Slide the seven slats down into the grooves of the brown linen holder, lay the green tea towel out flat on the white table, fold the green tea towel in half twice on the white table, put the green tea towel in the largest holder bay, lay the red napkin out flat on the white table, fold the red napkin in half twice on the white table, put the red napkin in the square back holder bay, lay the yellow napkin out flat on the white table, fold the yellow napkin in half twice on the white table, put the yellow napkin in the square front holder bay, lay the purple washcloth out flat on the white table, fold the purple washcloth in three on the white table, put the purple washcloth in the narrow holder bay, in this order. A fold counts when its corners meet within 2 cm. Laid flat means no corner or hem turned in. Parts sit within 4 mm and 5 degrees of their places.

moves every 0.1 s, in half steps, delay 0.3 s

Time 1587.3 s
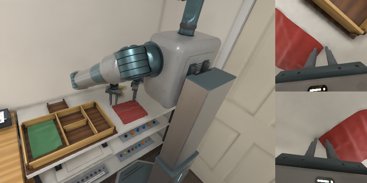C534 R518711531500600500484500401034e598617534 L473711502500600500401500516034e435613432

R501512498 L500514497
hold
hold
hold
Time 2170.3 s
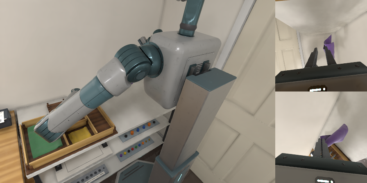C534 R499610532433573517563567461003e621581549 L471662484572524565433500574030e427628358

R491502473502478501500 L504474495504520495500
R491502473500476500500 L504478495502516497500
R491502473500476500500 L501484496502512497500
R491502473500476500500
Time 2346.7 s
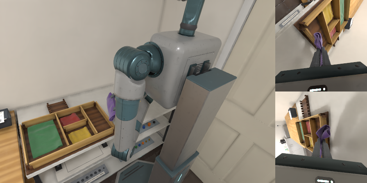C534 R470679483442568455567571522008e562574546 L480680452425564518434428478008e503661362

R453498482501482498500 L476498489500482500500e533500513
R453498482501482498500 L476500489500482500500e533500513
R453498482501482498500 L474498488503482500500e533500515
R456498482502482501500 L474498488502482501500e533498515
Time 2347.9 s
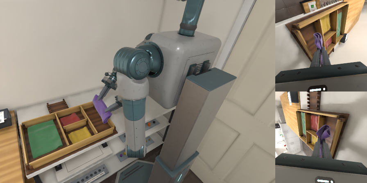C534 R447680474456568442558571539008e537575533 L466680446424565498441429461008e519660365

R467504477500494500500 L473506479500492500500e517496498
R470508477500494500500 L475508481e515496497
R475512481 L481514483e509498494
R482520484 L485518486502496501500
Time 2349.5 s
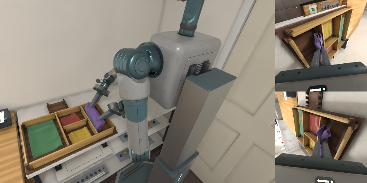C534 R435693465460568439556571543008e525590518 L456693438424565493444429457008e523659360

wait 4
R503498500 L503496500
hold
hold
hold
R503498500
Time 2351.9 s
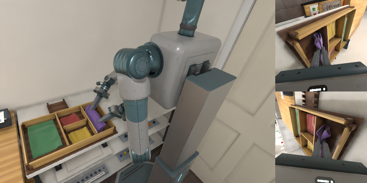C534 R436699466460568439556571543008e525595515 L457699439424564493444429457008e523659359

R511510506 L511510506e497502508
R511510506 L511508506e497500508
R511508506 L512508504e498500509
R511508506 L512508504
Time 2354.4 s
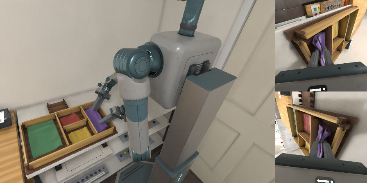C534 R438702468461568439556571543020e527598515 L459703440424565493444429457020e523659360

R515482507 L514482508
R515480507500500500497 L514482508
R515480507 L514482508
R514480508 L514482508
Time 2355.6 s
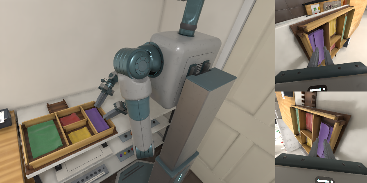C534 R444694472460568439556571543021e532590524 L465694445424565493444429457020e528658365

hold
R501496498
hold
hold
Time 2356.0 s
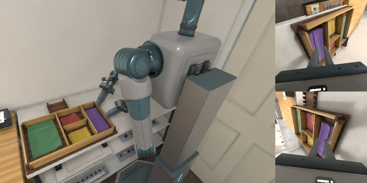C534 R445691473460568439556571543021e533587526 L466691446424565493444429457020e529658366

L500500497500498497500
L497502498502498491505
L494504495505496484500
L491508496505496476500
L488510493507494470500e487504513
L488512493507494468500
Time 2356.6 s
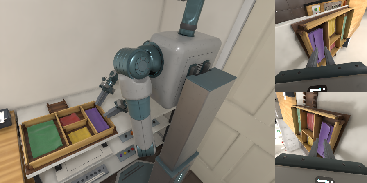C534 R445691473461568439556571543021e533587526 L466692446426567493442431456025e529658367

L486512492508494466500
L488512493507494465500
L489512494507494465500
L491512496507494465500
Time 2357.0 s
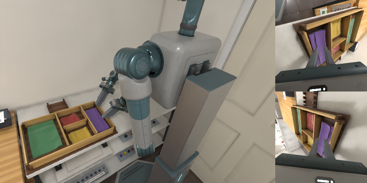C534 R445691473461568439556571543021e533587526 L464694445438578493433443451025e528658368

L492514497507496468500
L492514497506498469505
L495516496504498468500
L495516496504498468500
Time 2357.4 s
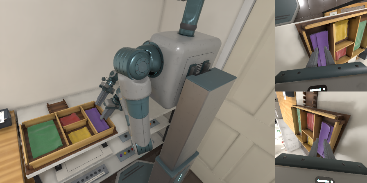C534 R445691473461568439556571543021e533587526 L462696444456590495425460447025e526659372

L495516496504500468500
R501498498 L495516496506500469500
L495514496506500469500
L497512498506500469503
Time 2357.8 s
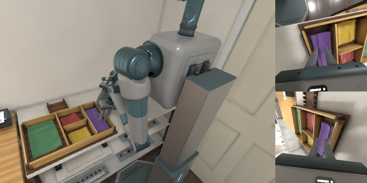C534 R445691473461568439556571543021e533587526 L461699444473596498420476445030e523660376

L497512498505500471500
L497512498505500471496
L497510498503500477500
L497506498502500484500
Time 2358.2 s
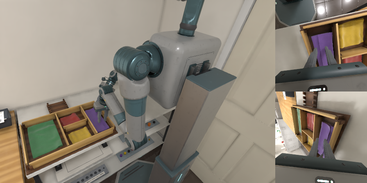C534 R445691473461568439556571543021e533587526 L460702443491600501417493445033e519660379

L500502497502500491506
hold
hold
hold
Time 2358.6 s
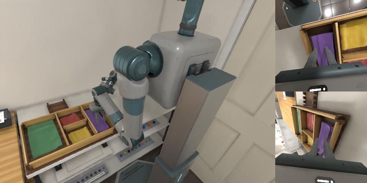C534 R445691473461568439556571543021e533587526 L459704443504600503417505445033e514661382

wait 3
L501500498
L501504498
L501508498
L501510498500500500503
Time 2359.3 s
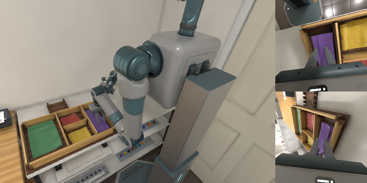C534 R445691473461568439556571543021e533587526 L459704443505600503417506445029e514661383

L501512498
L501512498500500500496
L501512498
L501512498
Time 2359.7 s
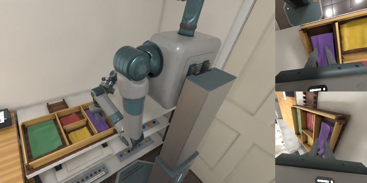C534 R445691473461568439556571543021e533587526 L459705443505600503417506445032e514661382

L501512498
L500512497500500500496
L500508497
L498504496500500500497
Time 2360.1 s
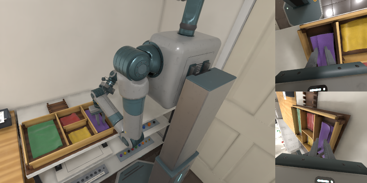C534 R445691473461568439556571543021e533587526 L459707443505600503417506445028e514661382

hold
L498500496500500500497
L498500496
L498500496500500500497
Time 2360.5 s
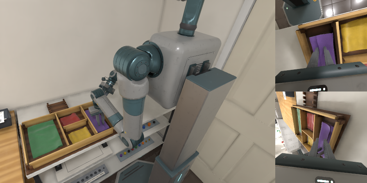C534 R445691473461568439556571543021e533587526 L459709442505600503417506445021e514661381

L497500498
L497500498500500500497
hold
hold
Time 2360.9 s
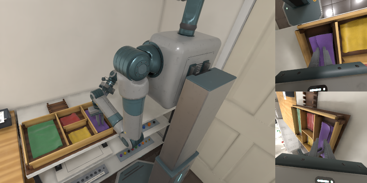C534 R445691473461568439556571543021e533587526 L458709442505600503417506445015e513661381

hold
L500498497
hold
hold
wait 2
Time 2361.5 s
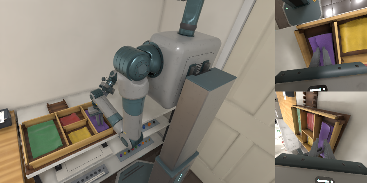C534 R445691473461568439556571543021e533587526 L458709442506600503417506445013e513661381

L501498498499500502497
L501496498496500505509
L501494498495500506500
L502492501497500508500
L502492501497500508497
hold
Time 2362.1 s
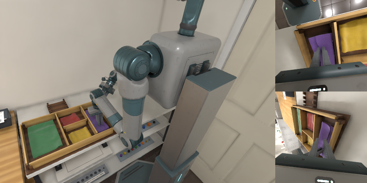C534 R445691473461568439556571543021e533587526 L457709442505600502417505445012e513661381

L503496500498500503495
L501498498499500502503
hold
hold
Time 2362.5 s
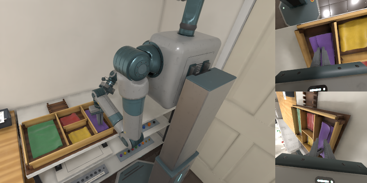C534 R445691473461568439556571543021e533587526 L457708442501600500417501445007e514661381

hold
L503498500
L503498500500500500497
hold
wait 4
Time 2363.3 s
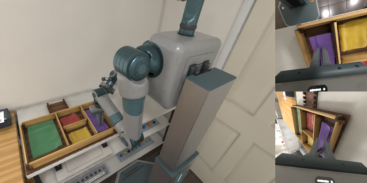C534 R445691473461568439556571543021e533587526 L457708442500600500417500445010e514661381

hold
hold
L503498500500500500495
hold
hold
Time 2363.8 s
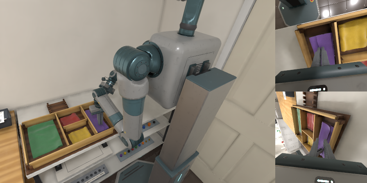C534 R445691473461568439556571543021e533587526 L457708442500600500417500445004e514661381

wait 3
L501498498499500502500
L503496500498500503500
L504492501497500508500
L506490502496500509500
L507488500496500509500
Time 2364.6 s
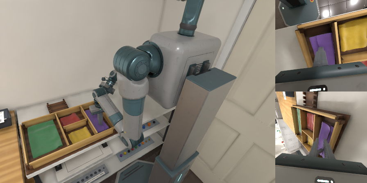C534 R445691473461568439556571543021e533587526 L458708442500600499417500445000e514661381

L506488502494500508500
L506490502494500508500
L504492501495500506500
hold
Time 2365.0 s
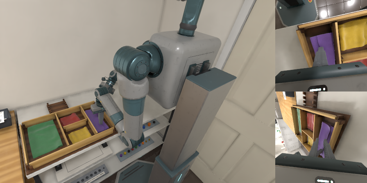C534 R445691473461568439556571543021e533587526 L458707442496600497417495445000e515661381

hold
hold
L501498498501500498514
L501498498504500495511
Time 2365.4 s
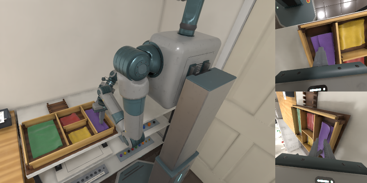C534 R445691473461568439556571543021e533587526 L459706443492600494417490445000e515660382

L500496497507500490500
L498496496510500487510
L498496496511500483500
L498498496513500480506
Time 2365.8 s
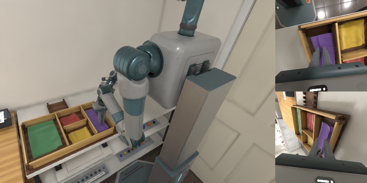C534 R445691473461568439556571543021e533587526 L459706443493600495417491445011e515661382

L497498498513500480500
L497498498512500484500
L497500498508500489500
L500502497506500492500
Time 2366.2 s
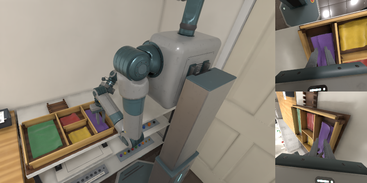C534 R445691473461568439556571543021e533587526 L458705442502600501417502445027e514661382

L501504498
L501506498501500498505
L501508498
L501508498500500500497
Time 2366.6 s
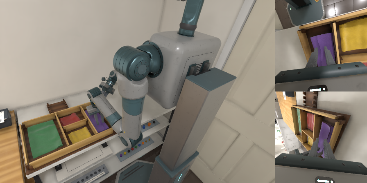C534 R445691473461568439556571543021e533587526 L458706442510599506417512445027e512661382

L501508498
L501506498
L501504498
L501502498
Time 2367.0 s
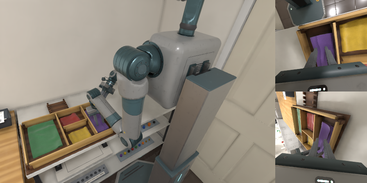C534 R445691473461568439556571543021e533587526 L458707442511599507417513445029e512661382

hold
hold
L503500500
hold
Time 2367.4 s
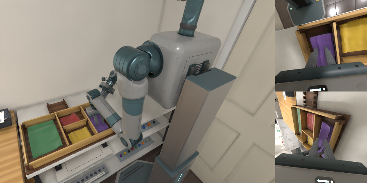C534 R445691473461568439556571543021e533587526 L458708442511599507417513445029e512661381

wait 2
L501498498
L501498498499500502503
L501500498
L501500498499500502496
hold
L500500497499500502496
